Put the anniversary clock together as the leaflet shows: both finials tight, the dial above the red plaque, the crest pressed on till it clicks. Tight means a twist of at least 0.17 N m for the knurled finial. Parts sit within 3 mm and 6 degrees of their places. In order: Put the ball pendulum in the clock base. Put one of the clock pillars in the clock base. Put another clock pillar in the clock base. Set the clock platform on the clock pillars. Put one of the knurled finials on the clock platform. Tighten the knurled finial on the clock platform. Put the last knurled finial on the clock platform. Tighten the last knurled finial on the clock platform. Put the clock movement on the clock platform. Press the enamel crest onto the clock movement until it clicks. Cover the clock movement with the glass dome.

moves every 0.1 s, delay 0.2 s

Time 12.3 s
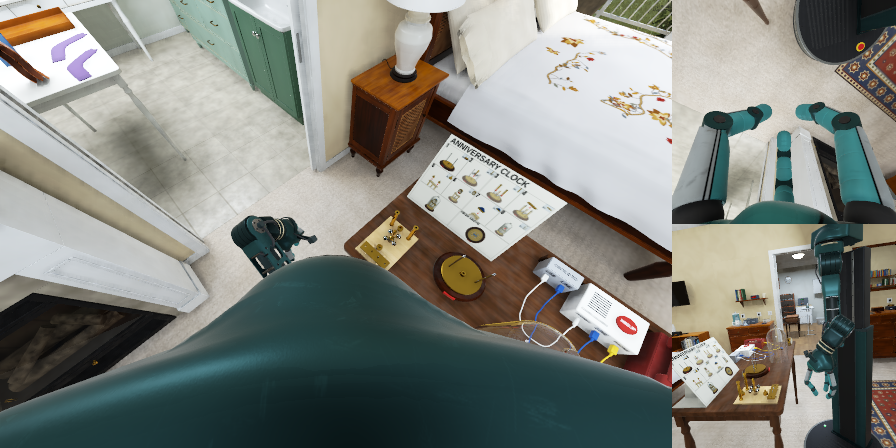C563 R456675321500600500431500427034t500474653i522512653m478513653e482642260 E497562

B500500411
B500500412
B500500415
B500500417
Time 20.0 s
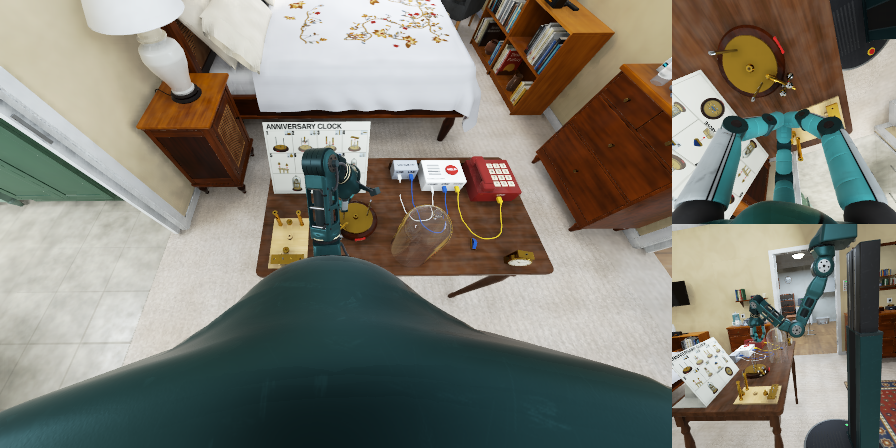C563 R496650346499600500420499441000t500492650i506504650m494504650e488634285 E497562

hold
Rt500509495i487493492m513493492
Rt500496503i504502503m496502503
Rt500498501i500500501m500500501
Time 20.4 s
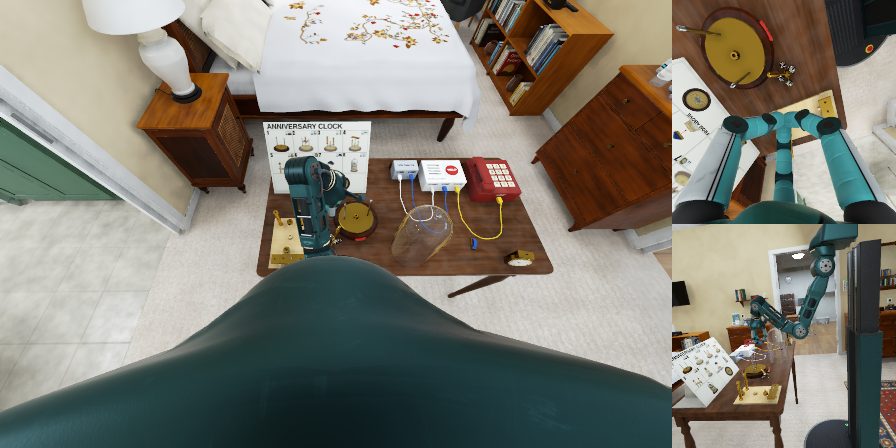C563 R491651344500600500420500440000t500493650i506503650m494503650e487635283 E497562

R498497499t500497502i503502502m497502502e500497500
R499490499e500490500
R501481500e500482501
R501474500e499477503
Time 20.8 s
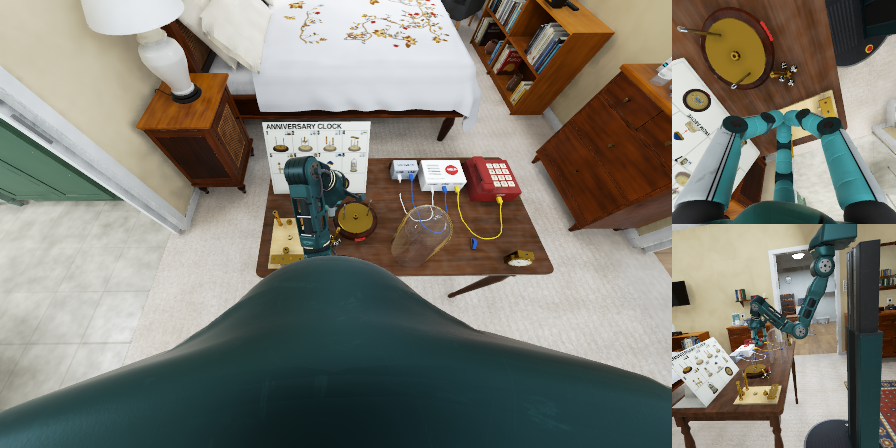C563 R490651344499600500420500440002t500490652i508504652m492504652e487635283 E497562

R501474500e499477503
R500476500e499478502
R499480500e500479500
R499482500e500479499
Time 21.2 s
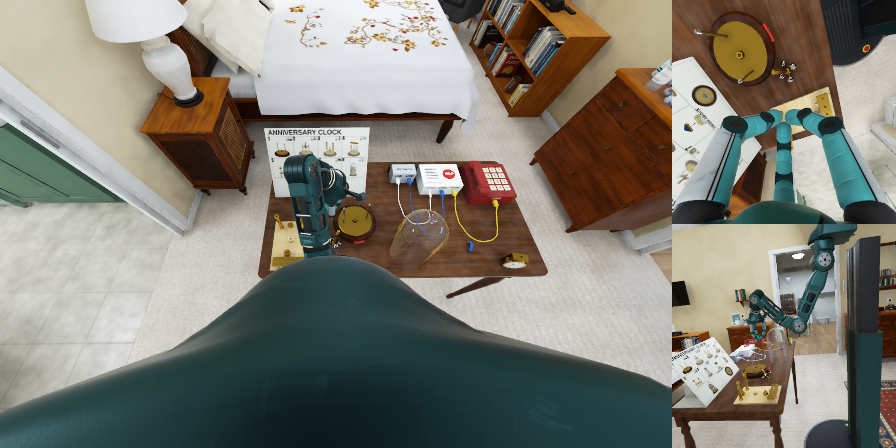C563 R490650344499600500420500440005t500489652i509505652m491505652e486635284 E497562

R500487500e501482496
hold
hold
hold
